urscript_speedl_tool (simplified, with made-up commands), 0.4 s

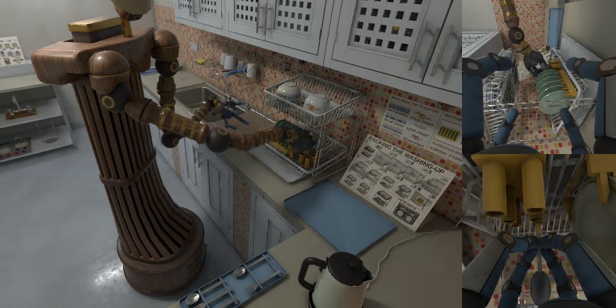R 464 840 1411, 70 52 48, -3 -65 76, 9, tips 0 -14 177, 12 0 176, 2 15 178, -16 -2 178. L 62 770 1615, 68 10 -72, -56 70 -43, 129, tips 0 74 179, 74 0 179, 0 -75 179, -74 0 179. Base. Camera 980, 0 54 84, 100 0 0

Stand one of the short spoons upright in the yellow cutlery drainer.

right: speedl(in_tool([0.013, -0.013, 0.017, 0.00, 0.00, 0.00]), a=5)
right: rq_move(224)
right: set_thumb([0.000, -0.025, 0.005])
right: set_index([0.029, 0.000, 0.004])
right: set_middle([0.000, 0.030, 0.006])
right: set_ring([-0.028, 0.000, 0.005])
left: speedl(in_tool([-0.001, 0.000, 0.000, 0.00, 0.00, 0.00]), a=5)
left: rq_move(85)
left: set_thumb([0.000, 0.000, 0.000])
left: set_index([0.000, 0.000, 0.000])
left: set_middle([0.000, 0.000, 0.000])
left: set_ring([0.000, 0.000, 0.000])
set_base([0.000, 0.000, 0.000])
